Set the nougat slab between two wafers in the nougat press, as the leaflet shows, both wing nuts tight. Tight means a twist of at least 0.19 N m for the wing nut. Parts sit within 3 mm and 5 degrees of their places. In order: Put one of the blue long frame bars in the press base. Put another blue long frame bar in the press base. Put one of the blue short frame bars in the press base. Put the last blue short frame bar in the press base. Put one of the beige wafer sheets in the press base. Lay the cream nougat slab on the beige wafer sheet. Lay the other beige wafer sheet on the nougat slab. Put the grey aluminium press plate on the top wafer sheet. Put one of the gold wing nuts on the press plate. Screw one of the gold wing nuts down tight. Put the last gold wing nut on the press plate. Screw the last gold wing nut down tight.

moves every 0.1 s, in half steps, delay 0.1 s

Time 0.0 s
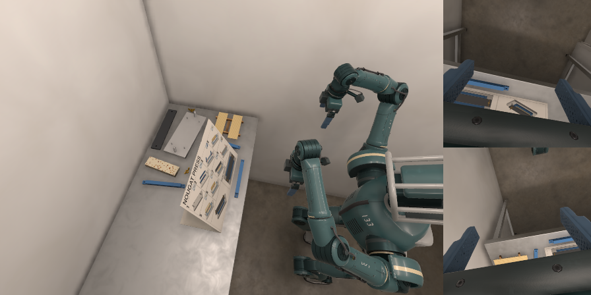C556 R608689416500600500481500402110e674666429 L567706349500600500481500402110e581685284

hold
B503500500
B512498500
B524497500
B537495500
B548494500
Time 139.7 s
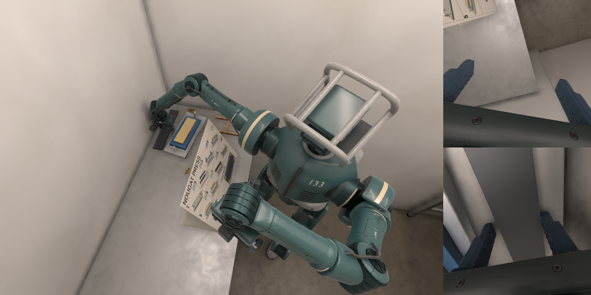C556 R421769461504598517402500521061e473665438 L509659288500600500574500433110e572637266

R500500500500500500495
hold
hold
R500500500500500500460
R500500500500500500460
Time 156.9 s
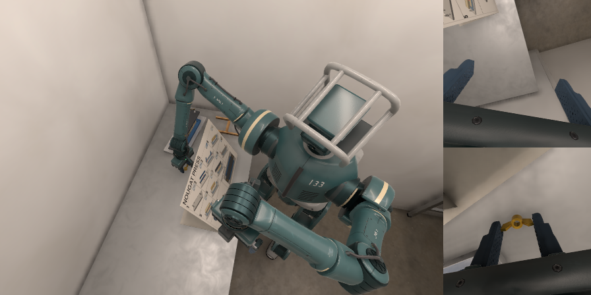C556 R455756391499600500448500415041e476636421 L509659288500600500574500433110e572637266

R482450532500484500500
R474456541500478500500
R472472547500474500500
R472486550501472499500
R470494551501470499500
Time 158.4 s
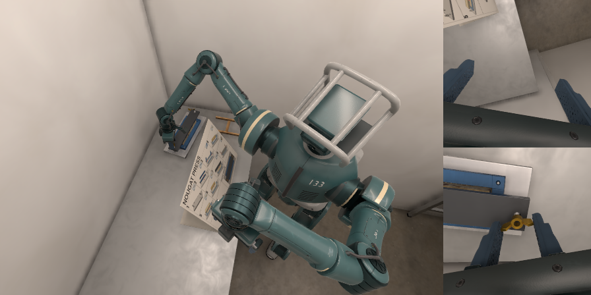C556 R438747419500600499500499400041e488641441 L509659288500600500574500433110e572637266

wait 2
R501502499
R503504500
R503506500
hold
R500504500
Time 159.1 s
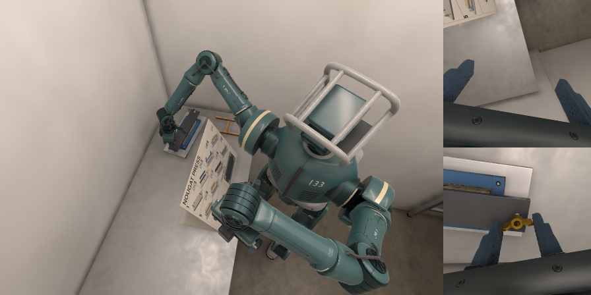C556 R438748419500600500500500400041e488642441 L509659288500600500574500433110e572637266

R501504499
R500504497
hold
R500502500
hold
R500500500
hold
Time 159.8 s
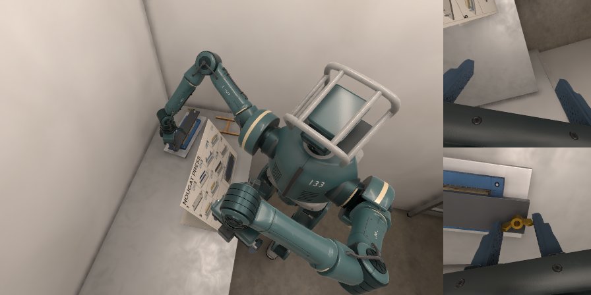C556 R438749419500600500500500400041e487642441 L509659288500600500574500433110e572637266

hold
hold
hold
hold
R500500503
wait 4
R497500500
hold
hold
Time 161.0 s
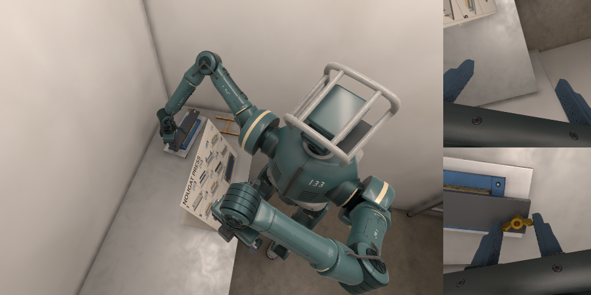C556 R438749419500600499500499400041e487642441 L509659288500600500574500433110e572637266

R500502500
hold
hold
hold
R500502500
hold
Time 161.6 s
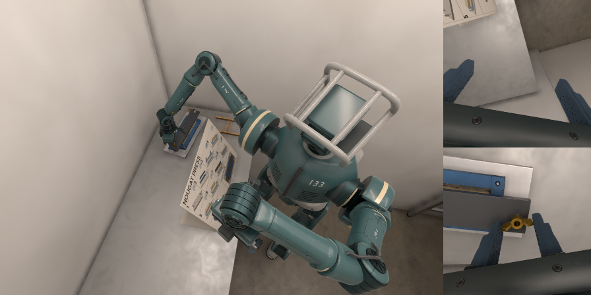C556 R438750419500600499500499400041e487642441 L509659288500600500574500433110e572637266

R501502501
hold
hold
R500502500
hold
hold
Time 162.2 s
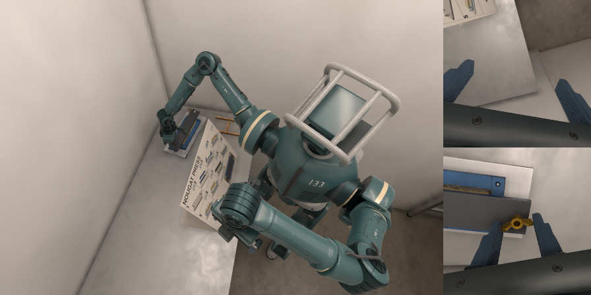C556 R438750419500600499500499400041e487643441 L509659288500600500574500433110e572637266

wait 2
R500502500
hold
R501502501
hold
R501504501
hold
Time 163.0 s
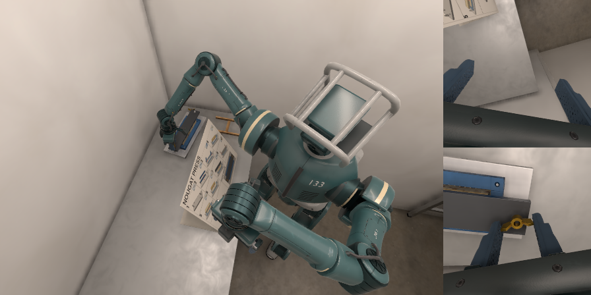C556 R438750419500600499500499400041e487643441 L509659288500600500574500433110e572637266

R500500500
R501500501
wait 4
R500500503501504499500
R500502503501514499500
R500502503500526500500
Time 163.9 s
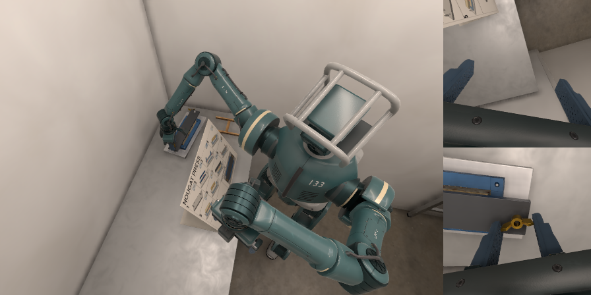C556 R438750419500600499496499400041e487643441 L509659288500600500574500433110e572637266

R500504503501542501500
R500502503503556500500
R500502503501568499500
R501502501500576500500
R501504501500578500500
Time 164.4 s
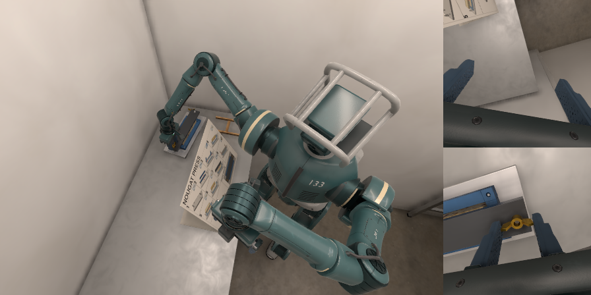C556 R438750419500600500442500418041e485640438 L509659288500600500574500433110e572637266

R501502501500578500500
R501502501500578500500
R501502501500580500500
R500504500500580500500
R500502500500578500500
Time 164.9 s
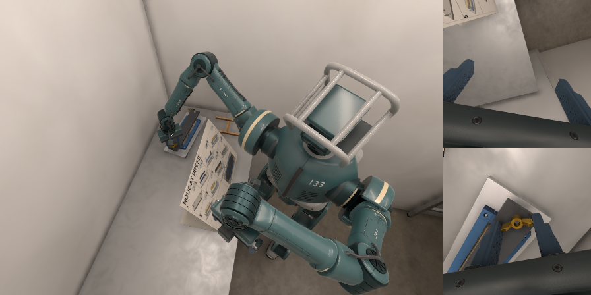C556 R438750419500600500405500468041e483637433 L509659288500600500574500433110e572637266

R499502501500578500500
R499502501500578500500
R499502501500578500500
R499502501500578500500
R499502501500578500500
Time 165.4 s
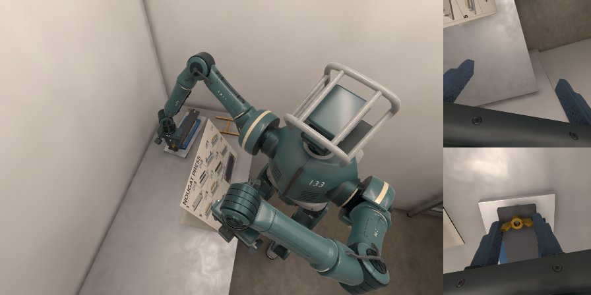C556 R438750419500600500410500543041e481634426 L509659288500600500574500433110e572637266

R499502501500578500500
R499502501500578500500
R499502501500578500500
R499502501501578499500
R499502501501578499500
